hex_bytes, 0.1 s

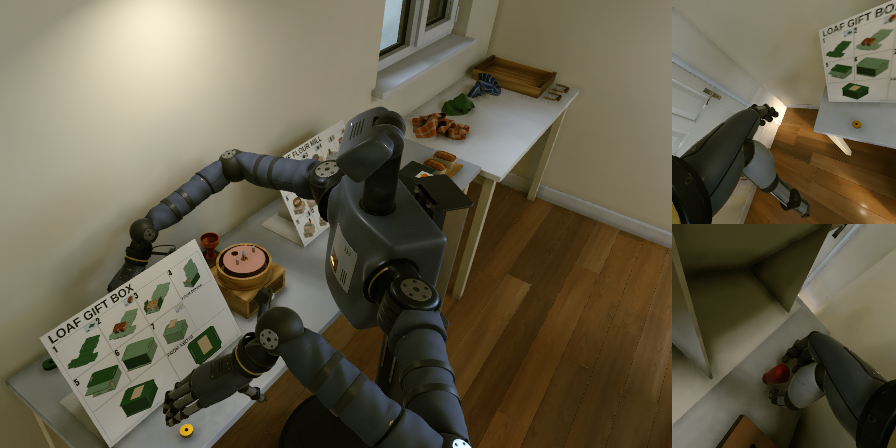R -473 1104 1000, 0 100 0, -36 0 -93, 29, tips 15 16 124, 15 77 125, 7 43 74, -10 40 66, -22 39 60. L -149 816 534, 0 100 0, 99 0 16, 96, tips 15 28 114, 21 -121 114, 4 -122 115, -13 -122 112, -29 -118 91. Base. Camera 1954, 4 61 79, 100 -7 0

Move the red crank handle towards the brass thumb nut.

800800800800800800C1680181F8008007E1800800800800800800800800800800800800800800800800000800800800800800800800800800800800800800800800800800800
